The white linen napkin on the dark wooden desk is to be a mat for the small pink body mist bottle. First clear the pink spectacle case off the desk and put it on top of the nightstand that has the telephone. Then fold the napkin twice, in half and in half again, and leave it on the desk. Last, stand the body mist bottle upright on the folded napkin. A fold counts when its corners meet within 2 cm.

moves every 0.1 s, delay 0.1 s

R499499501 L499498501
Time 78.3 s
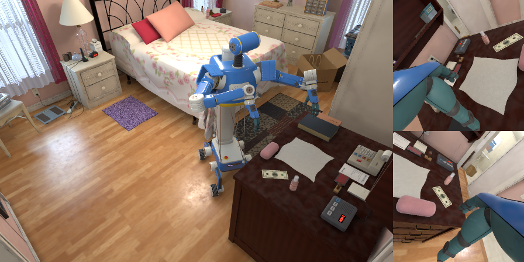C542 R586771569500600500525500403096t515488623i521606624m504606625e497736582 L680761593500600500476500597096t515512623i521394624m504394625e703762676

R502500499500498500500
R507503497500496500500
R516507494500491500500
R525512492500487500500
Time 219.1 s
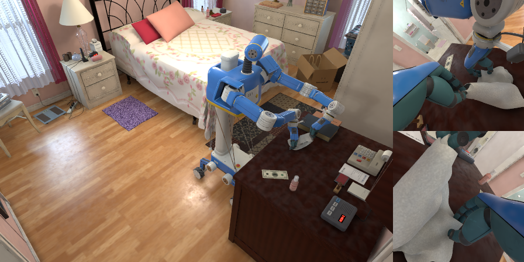C542 R660822574500600499489499401025t516528624i521568625m505569624e600749552 L688794568500600500587500549000t515457623i522447625m504450623e697762654

Rt500504499
Rm500498500
Rt500502500i500498500
hold
Rt500502500m500499500
Ri500498500m500498500
Rt500502500
Rt500502500i500498500
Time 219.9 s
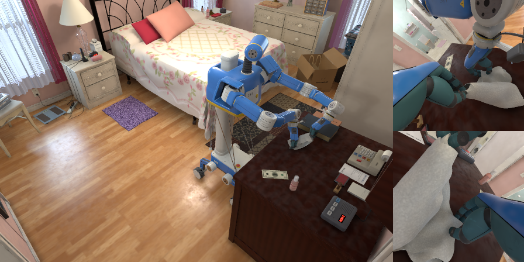C542 R660822574500600499489499401016t516533623i521563624m505565624e600749552 L688794568500600500587500549000t515457623i522447625m504450623e697762654

Rt500502500i500498500m500499500
Rm500499500
Rt500502500i500498500m500498500
hold
Ri500498500
Rt500502500i500498500m500499500
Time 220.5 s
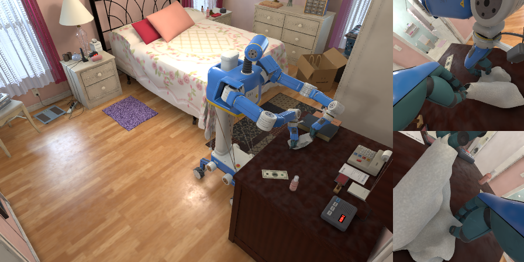C542 R660822574500600500489500401010t516536623i521560624m505562624e600749552 L688794568500600500587500549000t515457623i522447625m504450623e697762654

Rm500498500
hold
Rt500503499i500498499
Rm500499500
Ri500498500
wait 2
Rm500499500
hold
Ri500498500
hold
Rt500502500
hold
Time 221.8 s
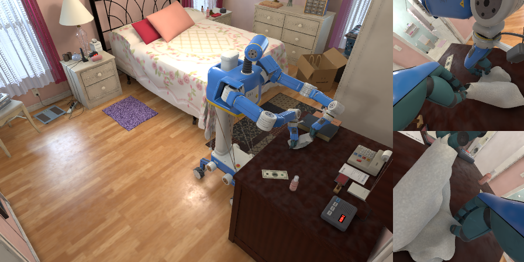C542 R660822574500600499489499401004t516539622i521557624m505559624e600749552 L688794568500600500587500549000t515457623i522447625m504450623e697762654

Rm500499500
Ri500498499
Rt500502499
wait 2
Rt500502500
Rt500506499i499496499m500498500
Rt501509497i499493498m500497499
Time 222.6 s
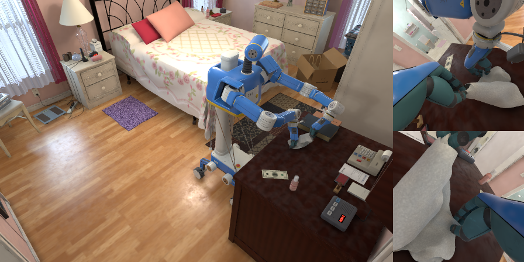C542 R660822574500600500489500401003t516539622i521557624m505558624e600749552 L688794568500600500587500549000t515457623i522447625m504450623e697762654

Rt501509497
Rt501510496i500493497m500497499
hold
Ri500493498
Rt501509497
hold
R499498501t501510496i499492497
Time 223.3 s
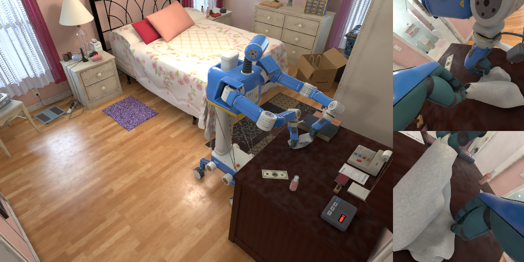C542 R660822574500600500489500401000t516541623i521556624m505556624e600749552 L688794568500600500587500549000t515457623i522447625m504450623e697762654

R499492502m500497499
R499484502e501490500
R500476503e503478501
R500472504e503473501 Le499500498
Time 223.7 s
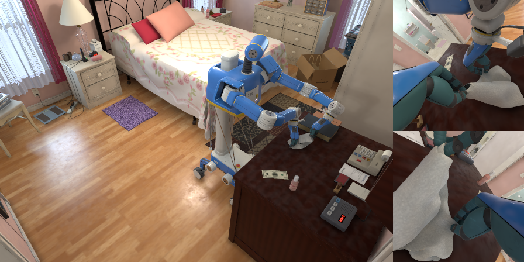C542 R660818574500600500489500401000t515541623i520555624m505555624e600747552 L688794567500600500587500549000t515457623i522447625m504450623e697762654

R499472504e501474501
R499473503e502474503
R500478503e501476503
R500483502e500483502
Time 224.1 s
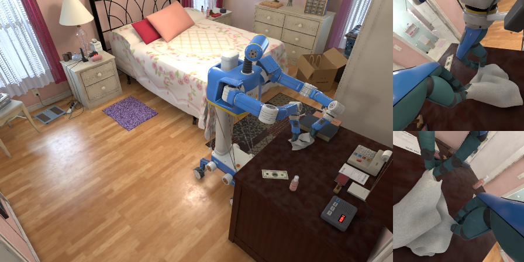C542 R661808576500600500489500401000t515541622i520555624m505555624e601736552 L688794568500600500587500549000t515457623i522447625m504450623e697762654

hold
hold
hold
hold
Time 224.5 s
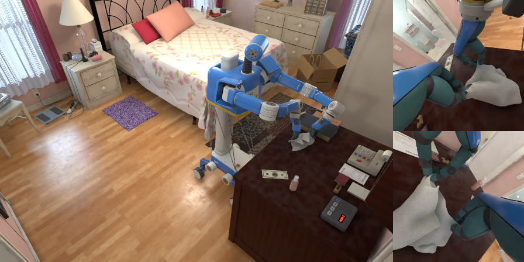C542 R661805576500600500489500401000t515541622i520555624m505555624e601732553 L688794568500600500587500549000t515457623i522447625m504450623e697762654

hold
hold
R498499500
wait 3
R495492497500497500500 L496492504498499502500
R490485493500492500500 L492485508496498504500
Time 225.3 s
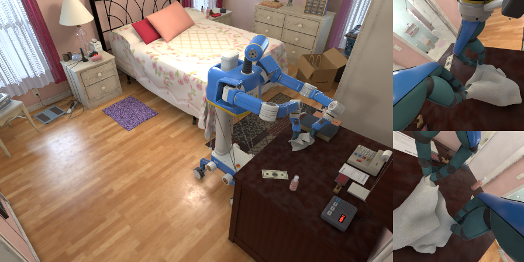C542 R660805576499600500489500401000t515541622i520555624m505555624e601732553 L688794568500600500587500549000t515457623i522447625m504450623e697762654

R484477489500487499500 L489477513494497506500
R480473486500485499500 L486473516493496507500
R479470485500484500500 L484470516493496508500
R480470485500483500500 L484470515493496508500
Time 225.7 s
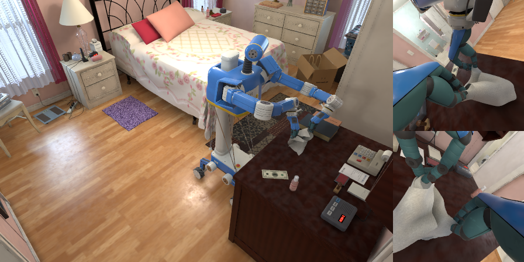C542 R654796571500600500507500400000t515541622i520555624m505555624e591726547 L683785572491599491584512552000t515457623i522447625m504450623e700764662

R480471485500483500500 L484471514493497508500e505504519
R479471486500484500500 L484471513493497508500e505501517
R478470487500485501500 L482470512494497508500e503502513
R478470488500486501500 L481471511495498507500
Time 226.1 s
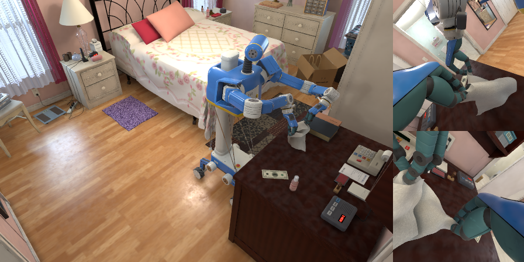C542 R646784565500600500531500405000t515541622i520555624m505555624e574718541 L677773578481596481580527554000t515457623i522447625m504450623e702766670

R479470488500486500500 L481471510495498507500
R479470488500486500500 L481471509495498507500
R478470488500486500500 L481471508495498507500
R478470488500486500500 L480471508495498507500
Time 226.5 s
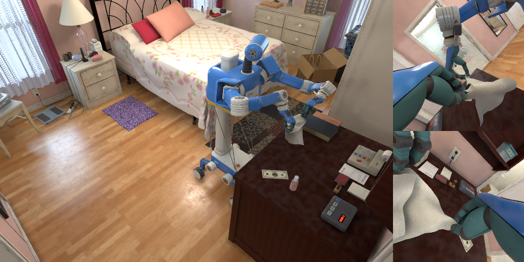C542 R637772560500600500549500413000t515541622i520555624m505555624e555712540 L669761581473592473575538555000t515457623i522447625m504450623e703767674

R478470488500486500500e453492507 L480471508494498507500
R479471489500486500500 L481472508494498507500
R483475491500488500500 L485477507496498506500
R487482494500491500500 L489483506497499505500
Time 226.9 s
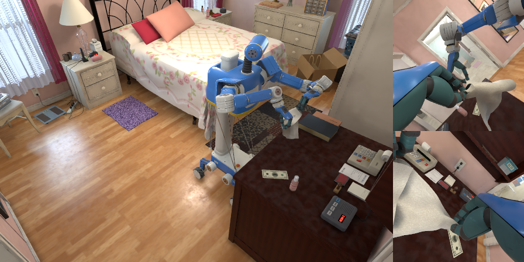C542 R629761555500600500566500425000t515541622i520555624m505555624e536709542 L661750584465587465569549553000t515457623i522447625m504450623e703768676

R493490497 L494491503
R498496499 L498496501
hold
hold
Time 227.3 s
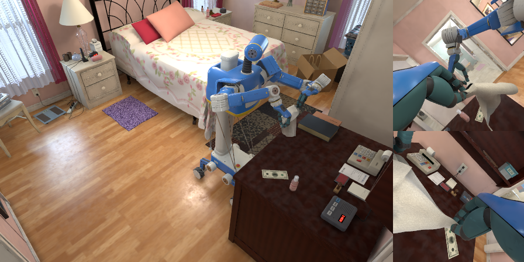C542 R626757553500600500570500428000t515541622i520555624m505555624e529709544 L658746584462585463567552553000t515457623i522447625m504450623e703768676

hold
hold
hold
hold
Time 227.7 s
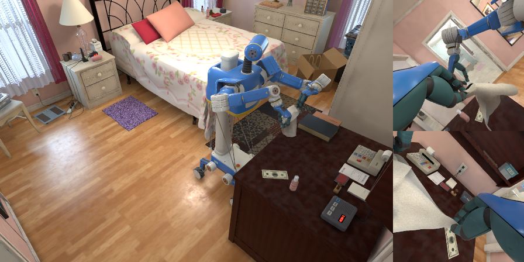C542 R627758553500600500570500428000t515541622i520555624m505555624e529709544 L658746584462585463567552553000t515457623i522447625m504450623e703768676

hold
hold
hold
hold
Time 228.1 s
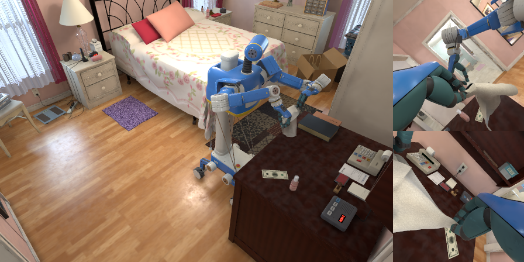C542 R627758553500600500570500428000t515541622i520555624m505555624e529709544 L659747584462585464567552553000t515457623i522447625m504450623e703768676

hold
R500490501 L501504500498499502500
R502479500 L502510499496499504500
R506465501 L501519495492500507500
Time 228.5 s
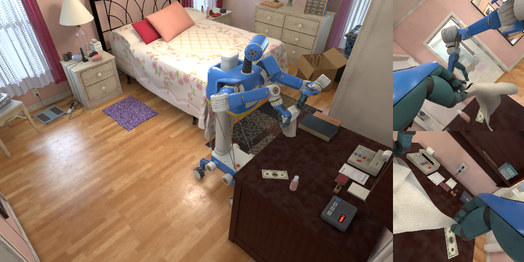C542 R627756553500600500570500428000t515541622i520555624m505555624e529709544 L659748584461584462566554552000t515457623i522447625m504450623e703769676

R510456503 L500525491490500510500
R515451506 L498527489488500512500
R519452510e526480505 L497523490488500513500e478540503
R522455515 L495520490488500512500
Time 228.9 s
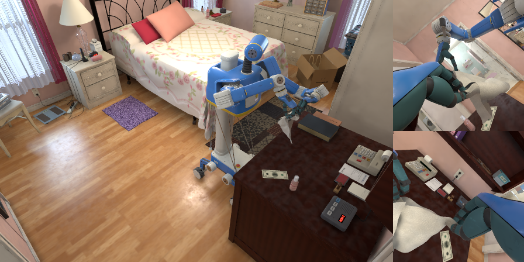C542 R632738554500600500570500428000t515541622i520555624m505555624e534704545 L658757580450571451557570543000t515457623i522447625m504450623e697784679

R523460517 L494518490489500511500
R519470515 L494514491491500508500
R513480511 L495510494494500506500
R506489505 L497504497
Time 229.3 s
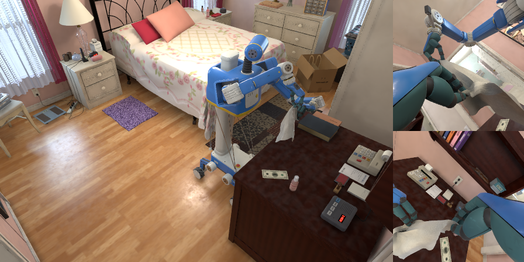C542 R640724560500600500570500428000t515541622i520555624m505555624e546697548 L656764575441556442546583532000t515457623i522447625m504450623e687797678

R501495502
hold
hold
hold
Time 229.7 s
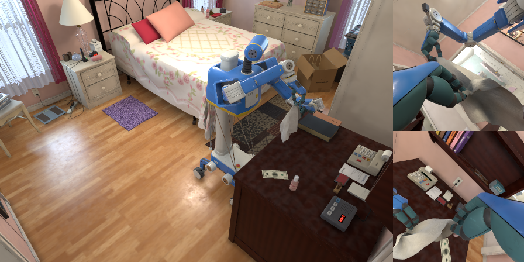C542 R641723561500600500570500428000t515541622i520555624m505555624e548696548 L655765574440554441544584531000t515457623i522447625m504450623e685799678

hold
hold
hold
R499499501
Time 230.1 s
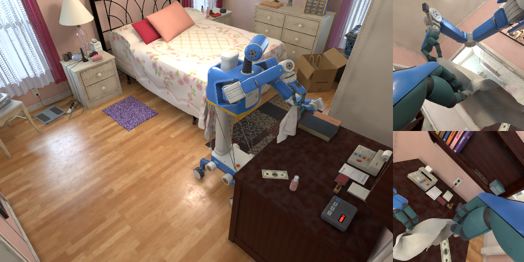C542 R641723561500600500570500428000t515541622i520555624m505555624e548696548 L655765574440554441544584532000t515457623i522447625m504450623e685799678

hold
hold
R495504498 L501495503502500498500
R490511495 L502491507504500495500
